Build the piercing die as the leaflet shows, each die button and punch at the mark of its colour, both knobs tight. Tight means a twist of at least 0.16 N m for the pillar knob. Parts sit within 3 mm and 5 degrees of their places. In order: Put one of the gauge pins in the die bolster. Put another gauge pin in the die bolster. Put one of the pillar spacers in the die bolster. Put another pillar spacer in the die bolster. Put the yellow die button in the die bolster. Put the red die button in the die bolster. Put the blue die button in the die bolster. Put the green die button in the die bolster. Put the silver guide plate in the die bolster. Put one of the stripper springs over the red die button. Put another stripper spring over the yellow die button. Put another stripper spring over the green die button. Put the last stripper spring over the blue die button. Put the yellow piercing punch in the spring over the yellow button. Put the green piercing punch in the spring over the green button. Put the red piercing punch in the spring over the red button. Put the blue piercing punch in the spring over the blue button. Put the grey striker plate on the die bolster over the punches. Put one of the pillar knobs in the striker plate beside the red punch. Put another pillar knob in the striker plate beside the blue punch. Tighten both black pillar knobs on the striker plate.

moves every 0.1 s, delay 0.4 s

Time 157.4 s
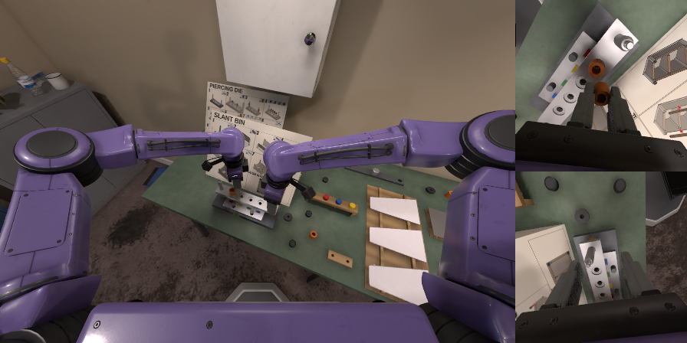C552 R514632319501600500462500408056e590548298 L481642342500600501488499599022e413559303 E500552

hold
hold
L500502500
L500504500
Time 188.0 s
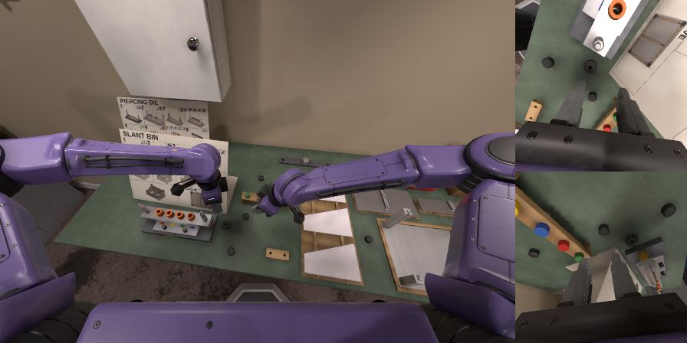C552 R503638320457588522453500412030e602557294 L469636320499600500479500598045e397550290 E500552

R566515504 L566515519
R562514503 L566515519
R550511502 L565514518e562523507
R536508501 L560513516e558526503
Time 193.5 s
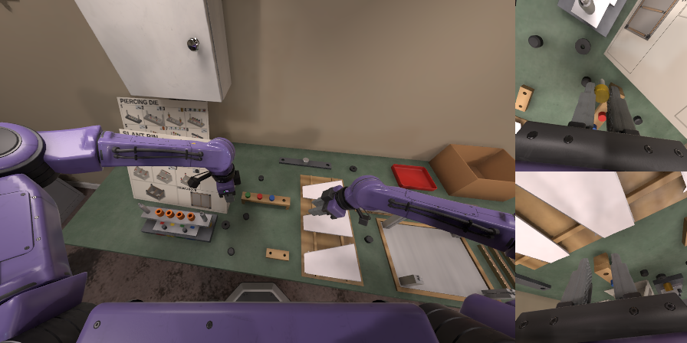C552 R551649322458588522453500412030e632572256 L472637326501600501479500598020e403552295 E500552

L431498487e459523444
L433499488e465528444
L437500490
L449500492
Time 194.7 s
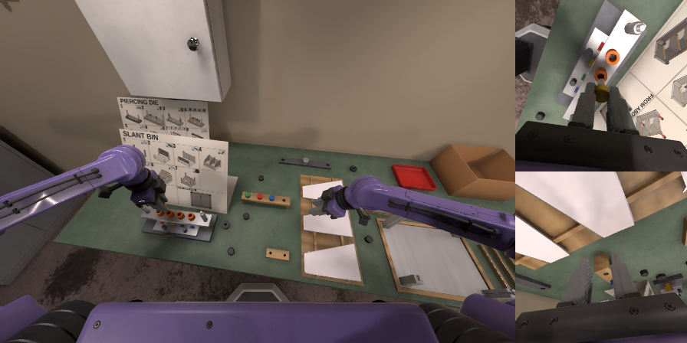C552 R552649322458588522453500412030e632572256 L420635317500600500479500598020e368568252 E500552

L500513499
L500517499
L500520500
L500521500
L500520500
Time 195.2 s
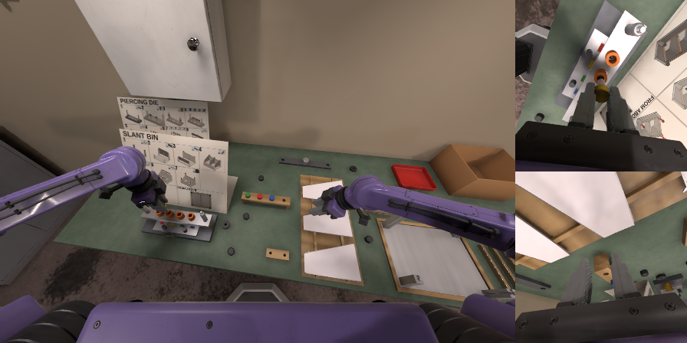C552 R552649322458588522453500412030e632572256 L420636317500600500479500598020e368569252 E500552

L500516499
L500511499
hold
hold
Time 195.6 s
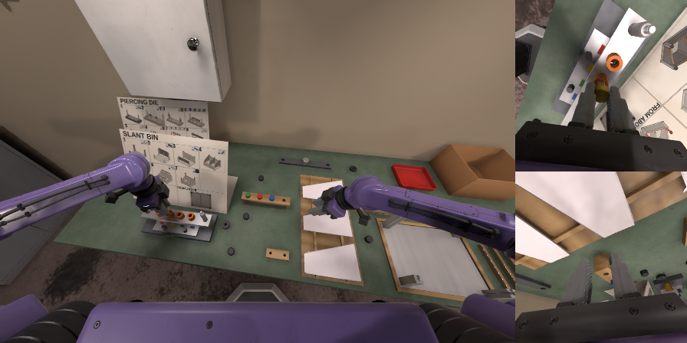C552 R551649322458588522453500412030e632572256 L420643317500600500479500598020e369569254 E500552

hold
L500500500500500500515
L500500500500500500509
hold
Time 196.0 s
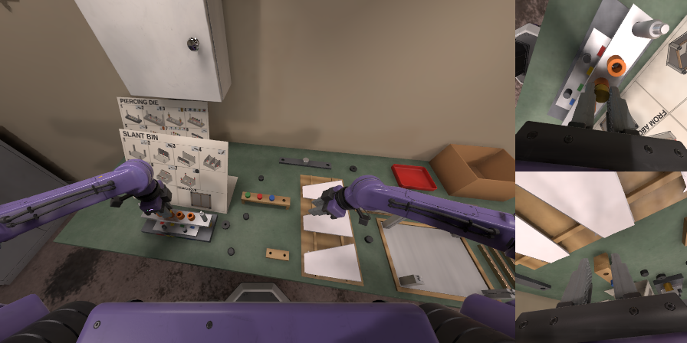C552 R551649322458588522453500412030e632572256 L420647317500600500479500598020e369569254 E500552

hold
hold
L500496500
L500490500
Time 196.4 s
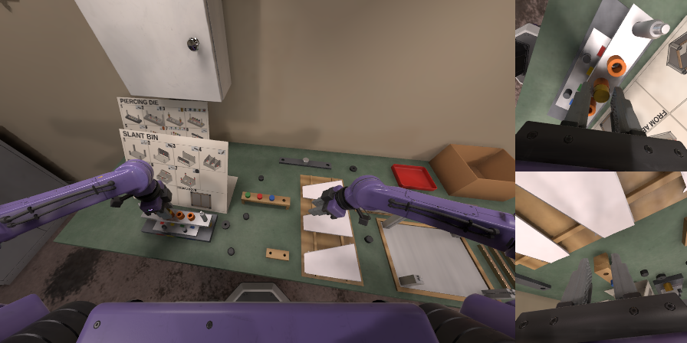C552 R551649322458588522453500412030e632572256 L420647317500600500479500598029e369569255 E500552

L503481502
L507475505500500501505
L520476511
L533481516500500500503
L548487517e522474545
L557490515500500500504e528474549
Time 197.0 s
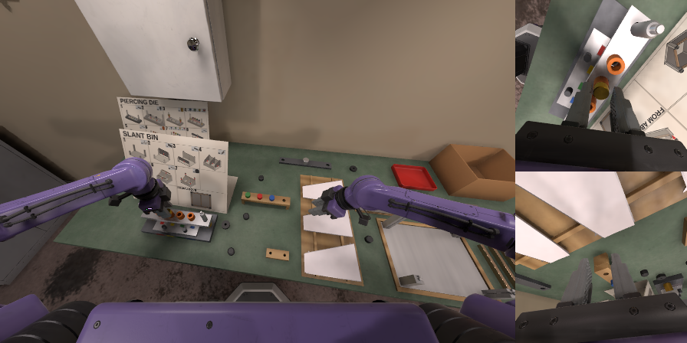C552 R552649322458588522453500412030e632572256 L420644317500600501479500598029e369569254 E500552

L563492510e534475550
L565494506e538478548
L565499503500500499500
L565505502
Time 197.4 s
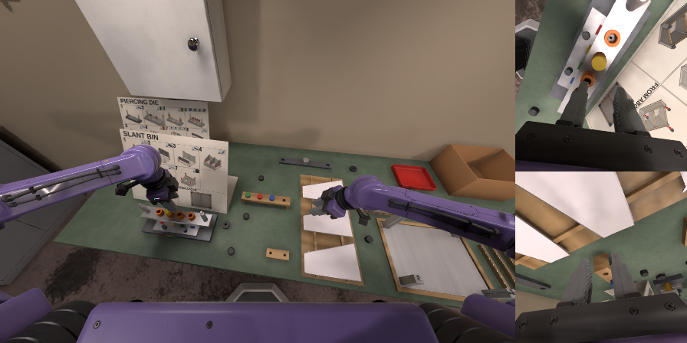C552 R552649322458588522453500412030e632572256 L429637321500600500479499598037e373562264 E500552

L564511504
L562516508e551500541
L560519515e551508538
L557522522e551516535
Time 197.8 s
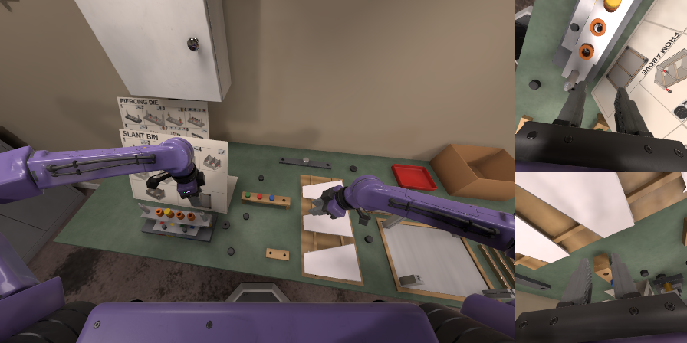C552 R551649322458588522453500412030e632572256 L451635324499600500479500598041e385554281 E500552

L550523529
L542523533
L530519531
L520514524
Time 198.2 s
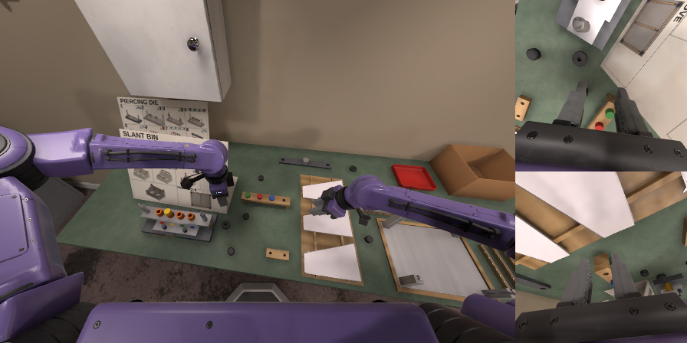C552 R551649322458588522453500412030e632572256 L472640327499600500479500598041e403552295 E500552

L510508514
hold
hold
L500500501
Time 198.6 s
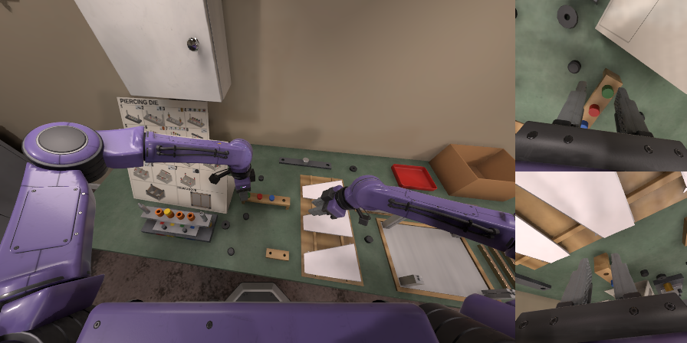C552 R551649322458588522453500412030e632572256 L487647337499600499479500598041e419558304 E500552

hold
hold
L500505500
L500511500
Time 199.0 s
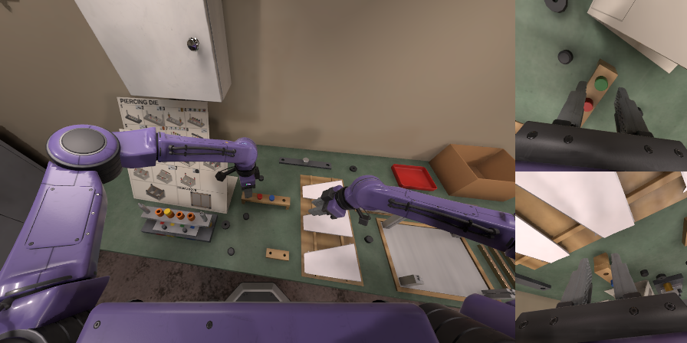C552 R551649322458588522453500412030e632572256 L490649340500600500479500598041e422560305 E500552

L500518500
L500523500e503514503
L500521500e503514503
L499516500
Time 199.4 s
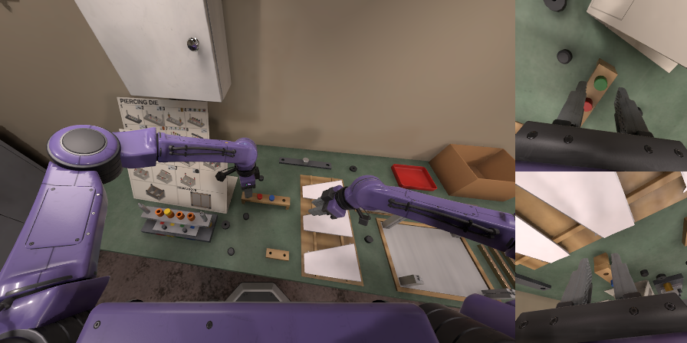C552 R551649322458588522453500412030e632572256 L490650341500600500479500598041e422560305 E500552

hold
hold
L500501500
hold
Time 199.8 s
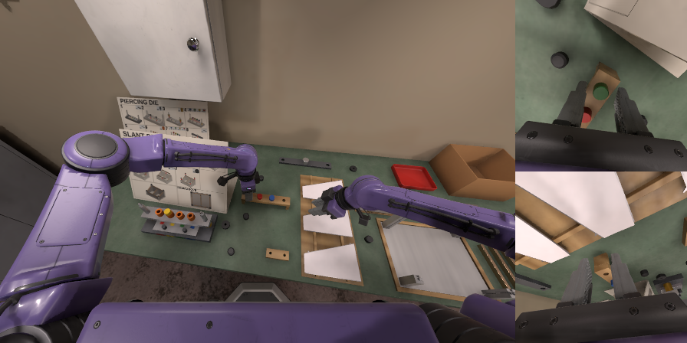C552 R551649322458588522453500412030e632572256 L490657341500600500479500598041e424564306 E500552

L500500500500500500460
hold
hold
hold
L500497500
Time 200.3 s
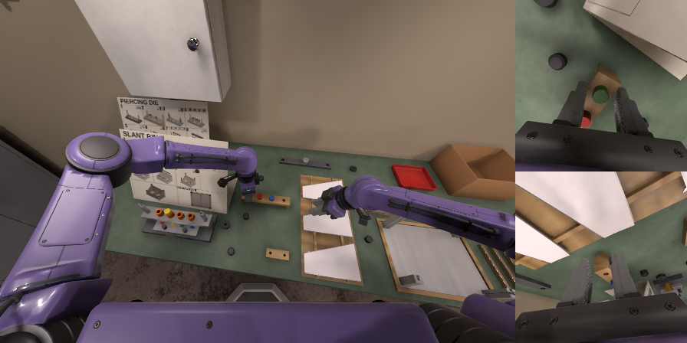C552 R551649322458588522453500412030e632572256 L490659341500600500479500598041e424566307 E500552

L500491500
L500482500
L500473500
L500470500
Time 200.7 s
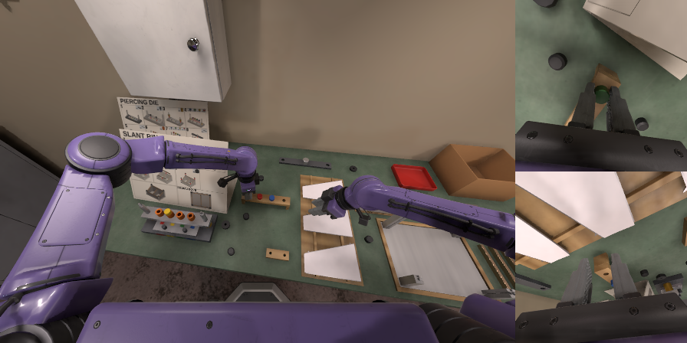C552 R551649322458588522453500412030e632572256 L490658341500600500479500598020e424566307 E500552

L500473500e496489497
L501482499e497494498
L501490499
L500496500
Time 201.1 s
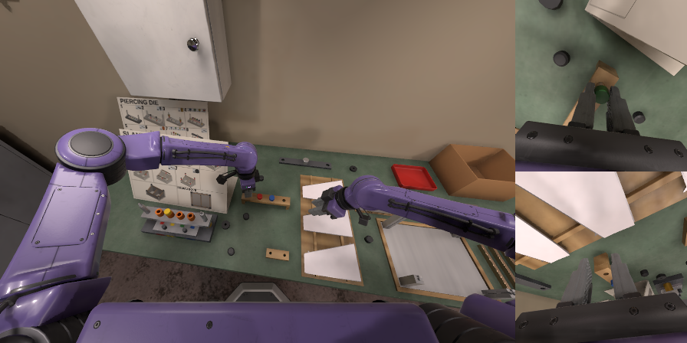C552 R551649322458588522453500412030e632572256 L490652341500600501479499598020e423563306 E500552

hold
hold
L494498496
L486495490
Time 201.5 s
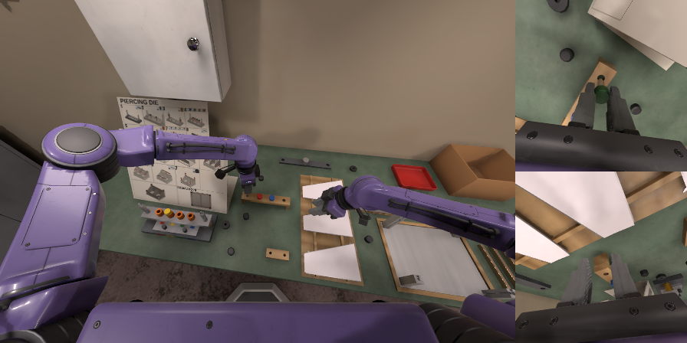C552 R551649322458588522453500412030e632572256 L490646341500600500479500598020e422559305 E500552

L472490480
L458486471
L447485468e445487472
L440485469e442492466
L436486472e441497460
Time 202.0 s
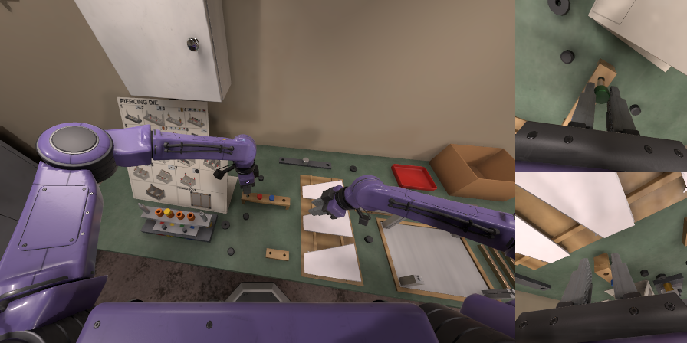C552 R551649322458588522453500412030e632572256 L488645339500600500479500598020e420558304 E500552

L434487476e442501454
L433488478e444506449
L433490479e448512445
L434492480e453518442
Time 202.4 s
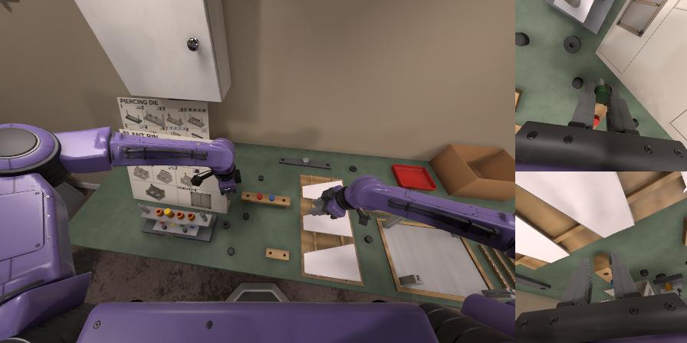C552 R551649322458588522453500412030e632572256 L472641330500600501479499598020e403554296 E500552

L438494481
L450497484
L464499488
L480500493
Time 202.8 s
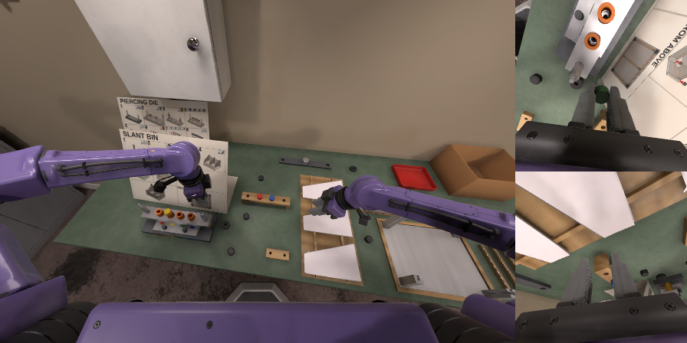C552 R551649322458588522453500412030e632572256 L450637322501600501479499598020e383555279 E500552

L491500497
hold
hold
hold
